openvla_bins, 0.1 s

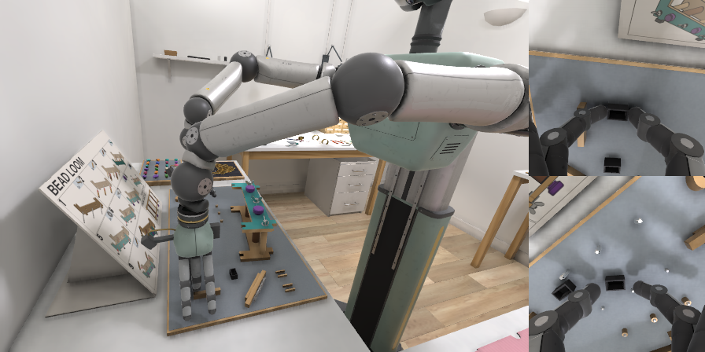R -222 109 807, -9 93 37, 21 -34 91, 36, tips 0 -28 145, 23 103 129, 0 26 146, -23 103 129. L -155 225 558, -9 93 37, -35 -37 86, 22, tips 0 21 145, 23 -96 135, 0 -18 147, -23 -96 135. Camera 456, 9 -93 -37

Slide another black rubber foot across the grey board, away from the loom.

129 130 129 128 130 128 72 128 128 128 128 128 128 128 128 128 128 128 128 128 128 128 128 128 128 49 128 129 128 128 128 128 128 127 128 128 128 128
